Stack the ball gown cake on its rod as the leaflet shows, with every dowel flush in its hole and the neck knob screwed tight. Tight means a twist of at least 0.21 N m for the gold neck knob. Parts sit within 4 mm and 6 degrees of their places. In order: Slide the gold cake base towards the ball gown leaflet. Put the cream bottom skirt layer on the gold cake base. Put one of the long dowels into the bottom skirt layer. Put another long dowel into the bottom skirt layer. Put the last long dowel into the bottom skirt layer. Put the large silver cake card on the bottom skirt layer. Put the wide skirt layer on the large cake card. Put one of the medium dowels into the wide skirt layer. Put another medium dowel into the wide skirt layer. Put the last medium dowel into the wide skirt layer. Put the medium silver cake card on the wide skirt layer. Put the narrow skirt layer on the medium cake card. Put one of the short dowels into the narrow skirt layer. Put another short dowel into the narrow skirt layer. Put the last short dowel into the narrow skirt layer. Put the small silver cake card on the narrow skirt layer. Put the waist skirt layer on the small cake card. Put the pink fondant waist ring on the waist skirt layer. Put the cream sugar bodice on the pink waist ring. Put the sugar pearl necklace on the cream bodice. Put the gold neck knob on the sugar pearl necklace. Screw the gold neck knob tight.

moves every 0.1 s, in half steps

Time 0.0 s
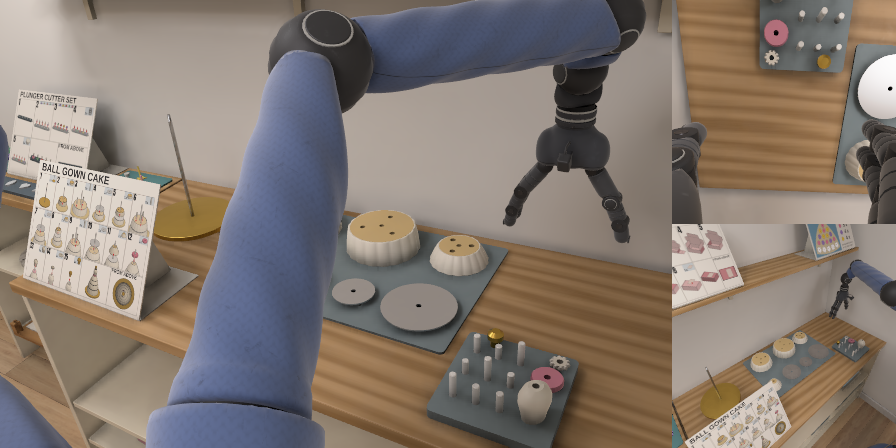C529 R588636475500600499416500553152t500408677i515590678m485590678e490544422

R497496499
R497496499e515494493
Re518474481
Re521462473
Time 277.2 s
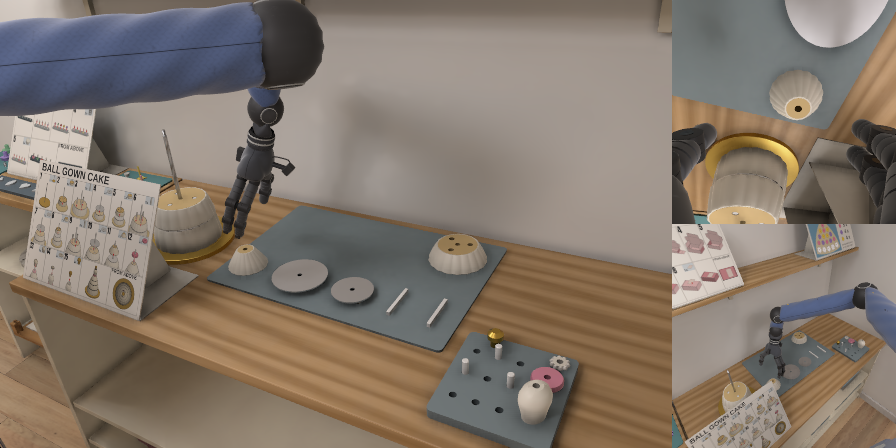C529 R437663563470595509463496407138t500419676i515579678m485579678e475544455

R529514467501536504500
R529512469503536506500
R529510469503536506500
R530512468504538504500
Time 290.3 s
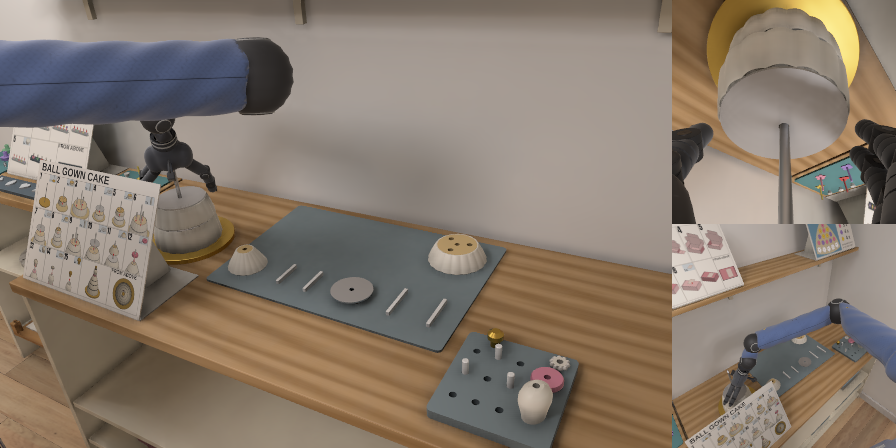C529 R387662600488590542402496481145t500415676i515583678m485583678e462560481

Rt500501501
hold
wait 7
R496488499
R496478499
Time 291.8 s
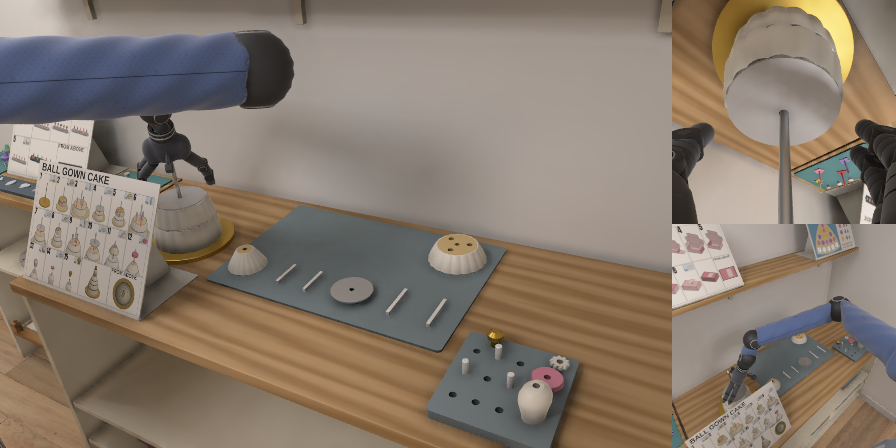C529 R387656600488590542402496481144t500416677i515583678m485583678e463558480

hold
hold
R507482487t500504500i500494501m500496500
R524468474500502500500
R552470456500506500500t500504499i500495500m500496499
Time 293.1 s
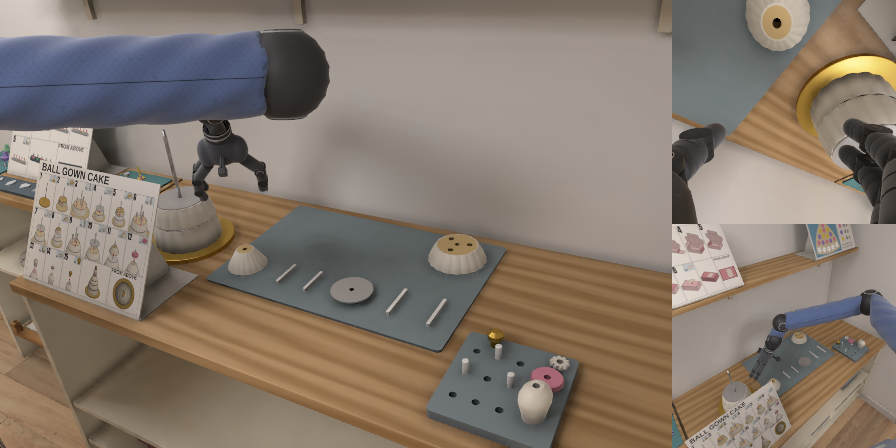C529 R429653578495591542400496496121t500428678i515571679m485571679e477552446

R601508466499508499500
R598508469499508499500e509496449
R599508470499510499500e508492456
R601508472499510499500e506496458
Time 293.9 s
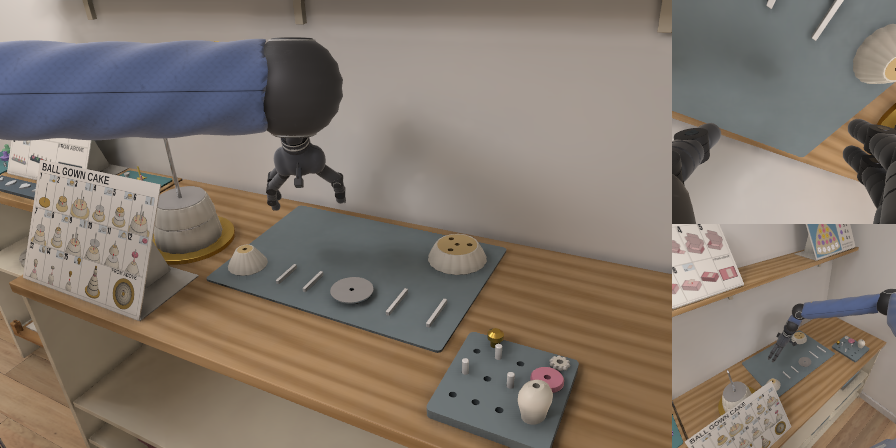C529 R474658565501591540400498508130t500423677i515575678m485575678e481550426

R599510473499508499500
R599510473499510499500e500502486
R599510473499510499500e500500492
R598512475500508497500e500502494
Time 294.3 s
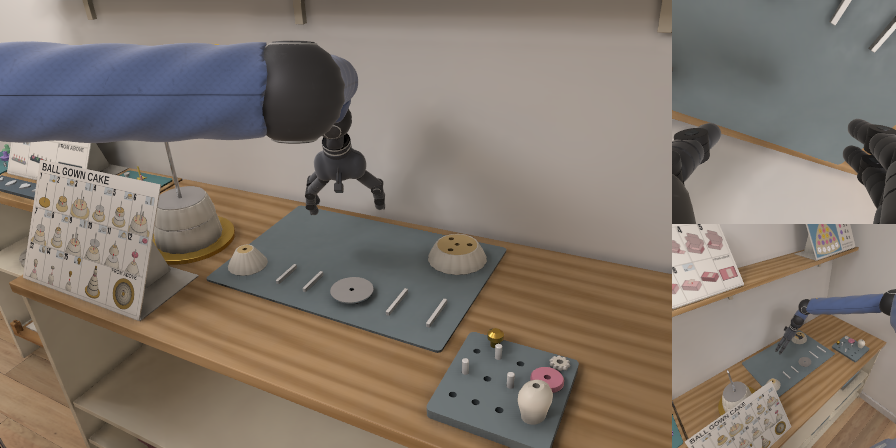C529 R496661559503592539401497515130t500423677i515575678m485575678e481550422

R599512473499508496500e500506503
R601512472497510497500e498504507
R599512473499510499500
R598514475499508499500
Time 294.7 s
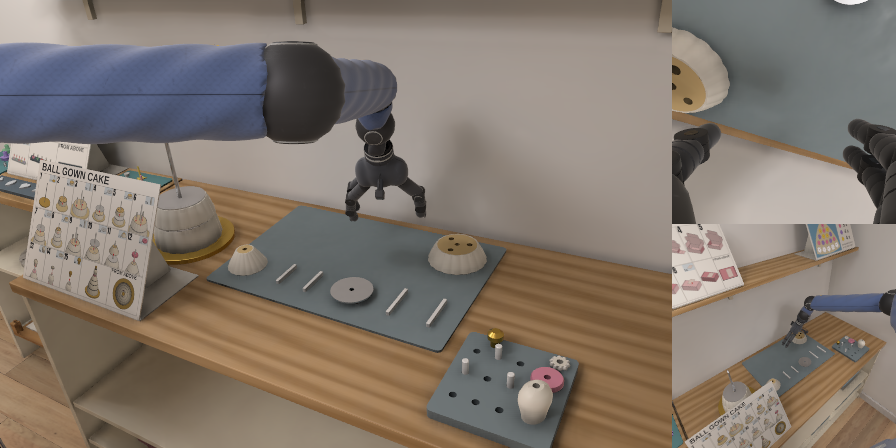C529 R519665554506592538402498521130t500423677i515575678m485575678e481551422

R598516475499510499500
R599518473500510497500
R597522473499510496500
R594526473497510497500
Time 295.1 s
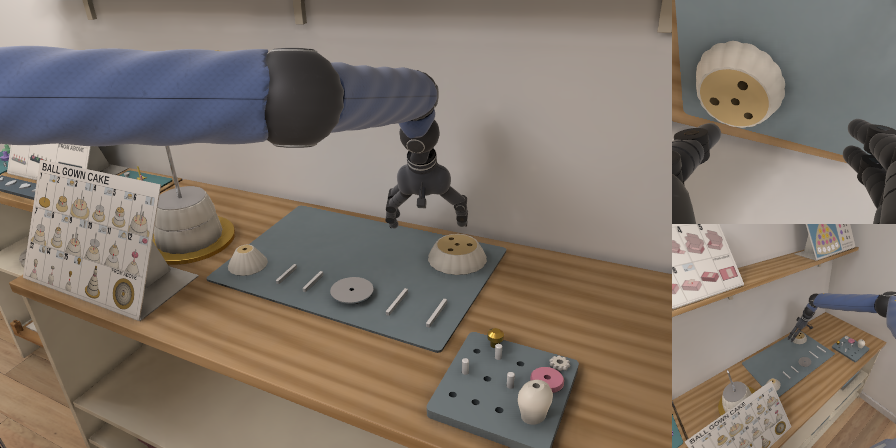C529 R541670548509593537404499527130t500423677i515575678m485575678e480554427

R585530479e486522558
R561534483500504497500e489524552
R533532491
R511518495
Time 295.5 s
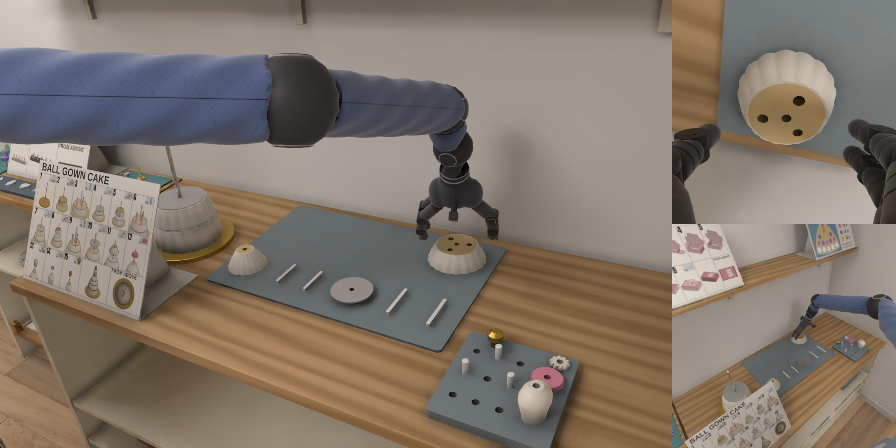C529 R555677545510593536405499530130t500423677i515575678m485575678e478557436

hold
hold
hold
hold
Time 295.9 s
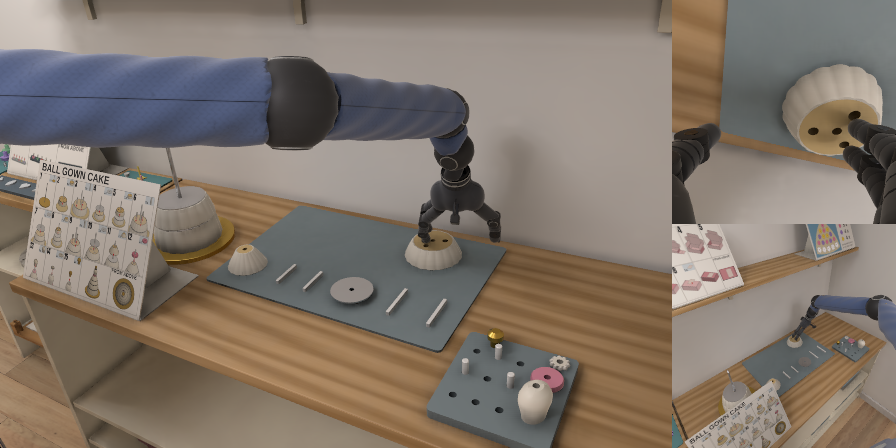C529 R556679544511593536405500530130t500423677i515575678m485575678e478558436

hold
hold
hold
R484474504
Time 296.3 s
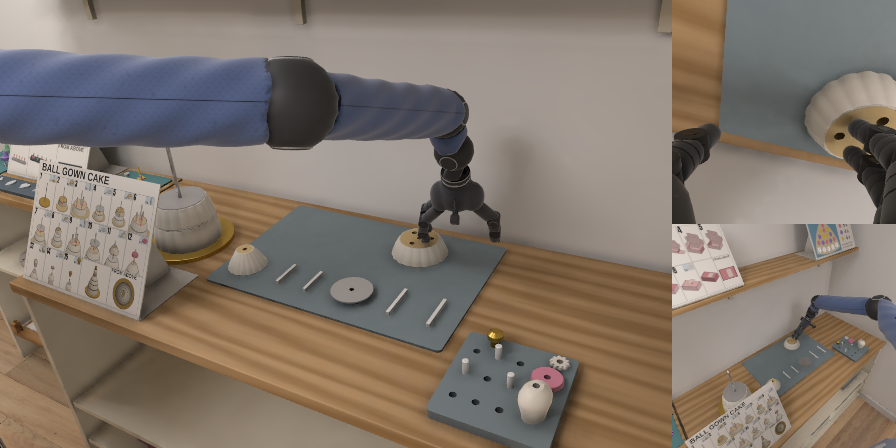C529 R556679545511593536405500530130t500423677i515575678m485575678e478558436

R472454511
R450452520
R434470530
R440496527
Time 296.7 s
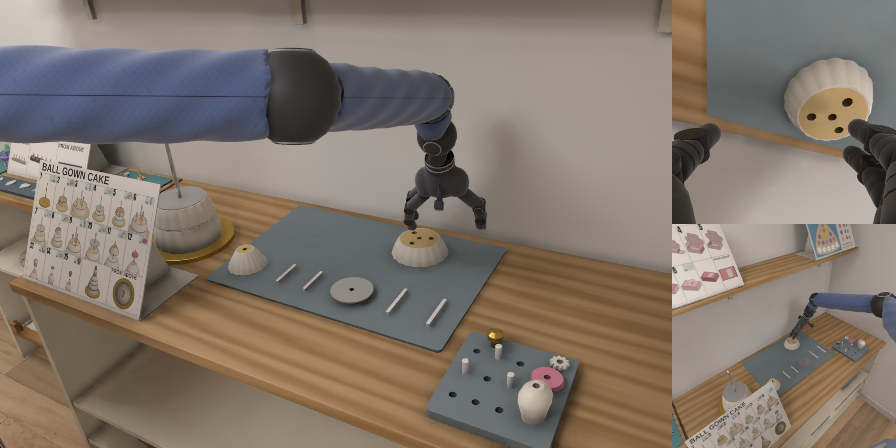C529 R547671549512593536405500530130t500423677i515575678m485575678e479554431

R456520520
R474534511
R487534504
R496520499
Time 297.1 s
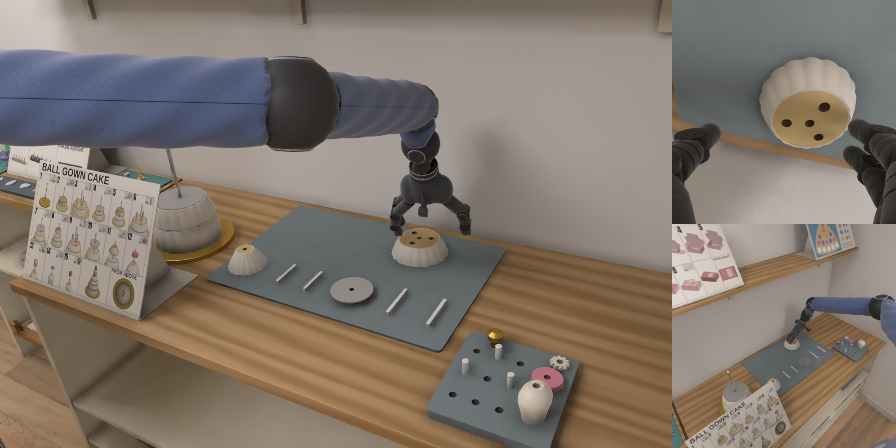C529 R541678552511593535405500530130t500423677i515575678m485575678e479558433

hold
hold
hold
hold
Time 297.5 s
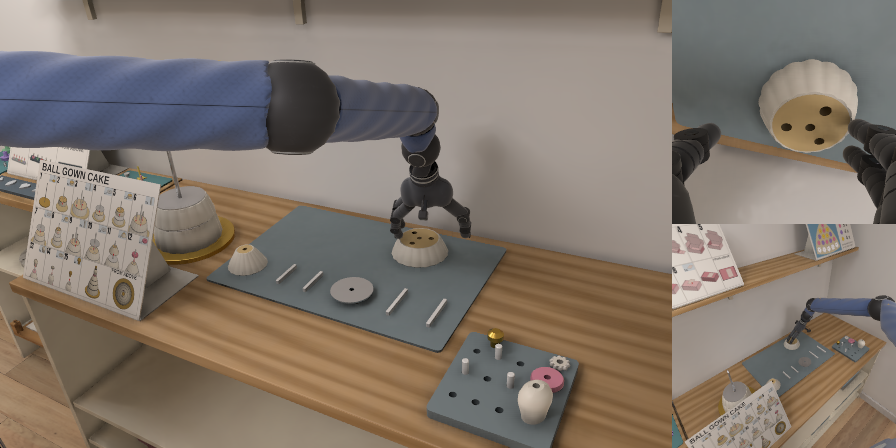C529 R541679552511593536405500530130t500423677i515575678m485575678e479558433

hold
R491474503
R484452507
R474452511e503480503
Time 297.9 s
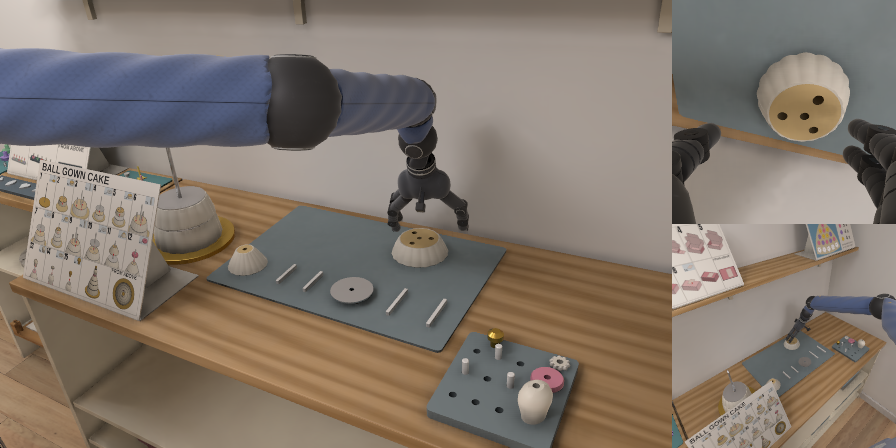C529 R539673553511593536405500530130t500423677i515575678m485575678e479556431

R466472514
R470500512
R481522510
R490534504
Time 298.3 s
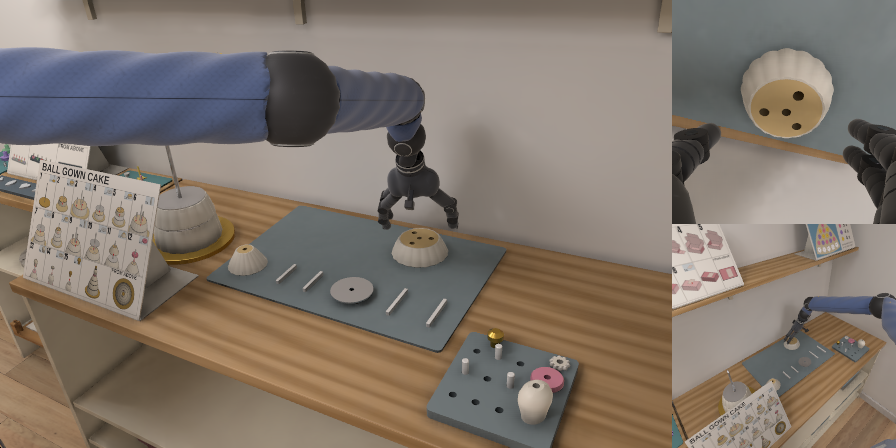C529 R534675555511593536405500530130t500423677i515575678m485575678e479555432

R494532500
R496518499
hold
hold
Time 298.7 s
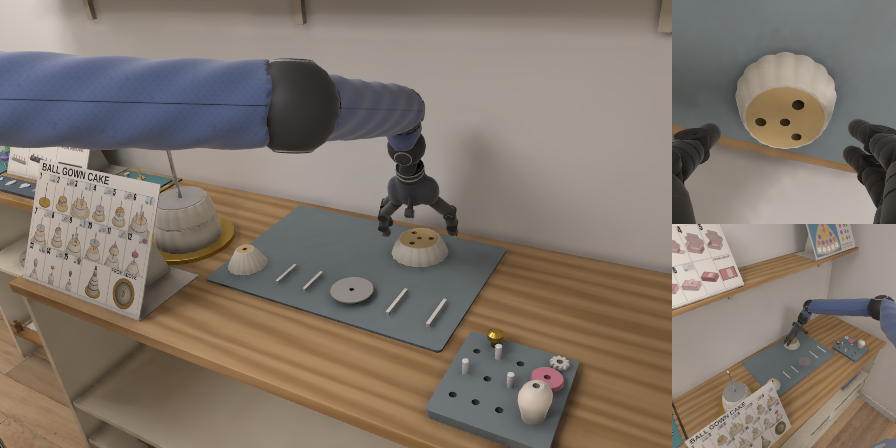C529 R534679555511593536405500530130t500423677i515575678m485575678e479558433

hold
hold
hold
R497526497
R497552497
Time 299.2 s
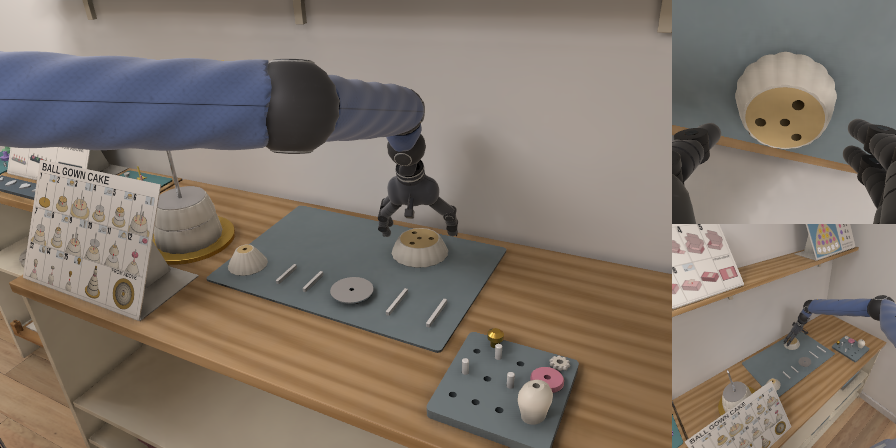C529 R534681555511593536405500530130t500423677i515575678m485575678e478559434

R496556499
R496540501
R497520497
hold
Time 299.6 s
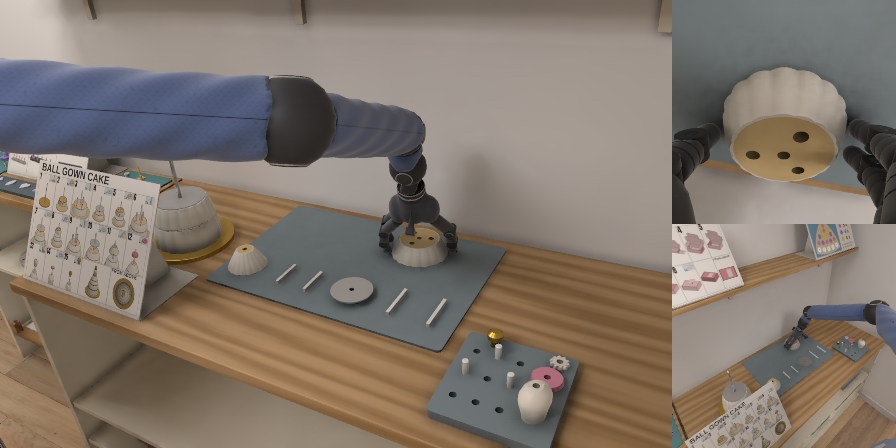C529 R534690555510593536405499530130t500423677i515576678m485575678e477564436

R494502497
hold
Rt500506499i500495500m500495500
Rt500506500i500494500
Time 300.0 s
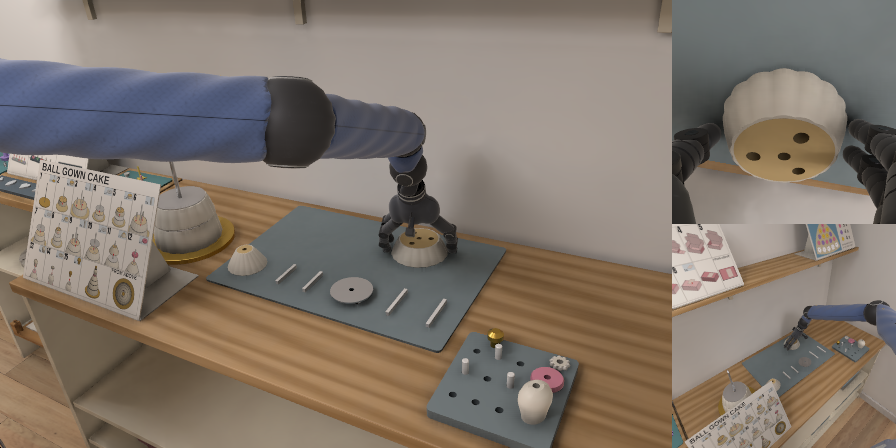C529 R534690555510593536405498531128t500425677i515576677m485574678e477564436

Ri500493501m500494500
Rt500502500i500492501m500494500
Rt500497500i500492501m500494500
Ri500492501m500494500
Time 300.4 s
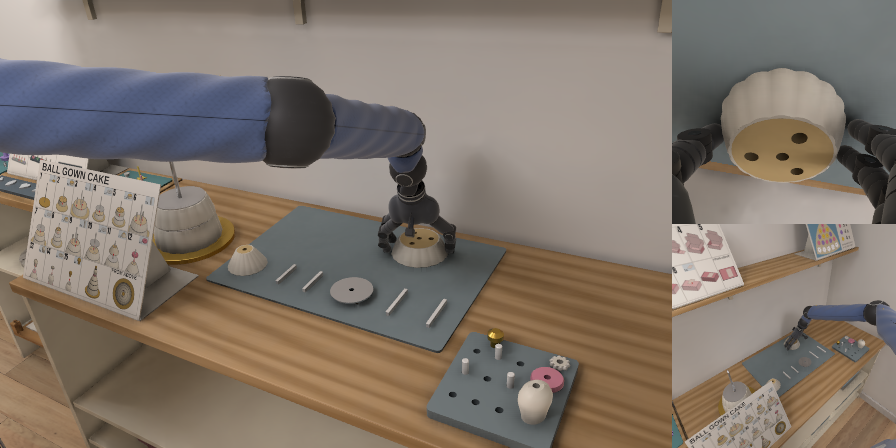C529 R534690555510593536405498530120t500428677i515574677m485566678e477564436

Rt500497500i500491501m500494500
Rm500494500
Rm500499500
Ri500491501
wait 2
Rt500504500i500495501m500498500
Rt500515501i500487502m500490500
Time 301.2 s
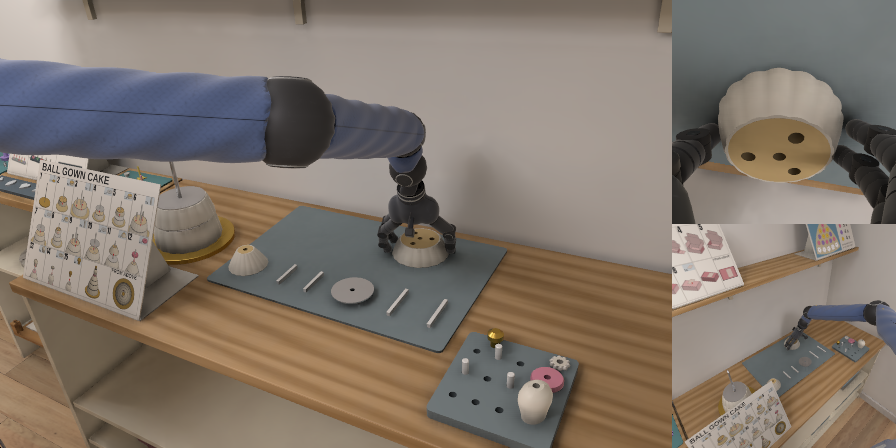C529 R533690555510593536405498530120t500425677i515572676m485562678e477564436

Rt500525501i500479502m500482500
Rt500532500i500471502m500476499
Rt500529500m500475499
Rt500528499i500474501m500472498
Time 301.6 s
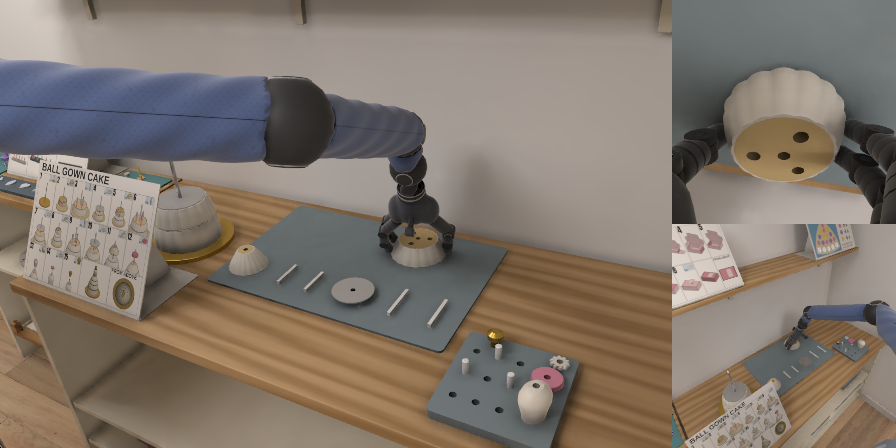C529 R533690555509593536405498530109t500433677i515568677m485562678e477564436

Rt500528499i500474501m500471498
Ri500474500m500471498
Rt500528499i500473500m500471498
hold
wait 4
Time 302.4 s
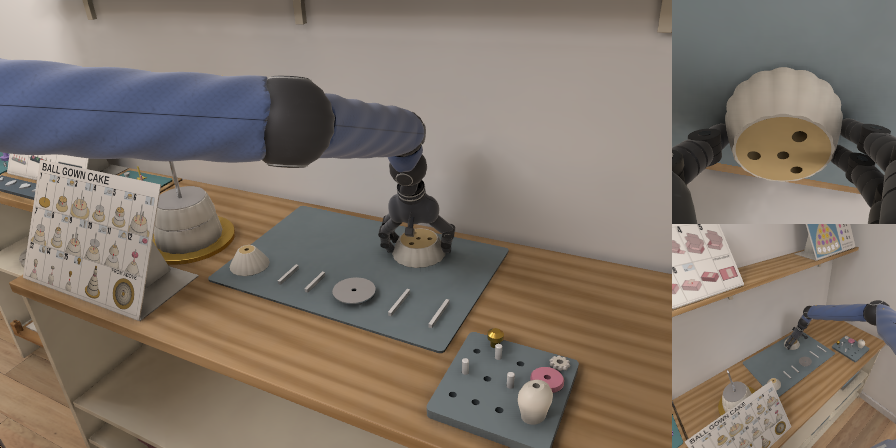C529 R533690555509593536405498530104t500435677i515565678m485558678e477564436

hold
hold
hold
Rt500529498i500476500
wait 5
R499498499
R499496499
R499492499
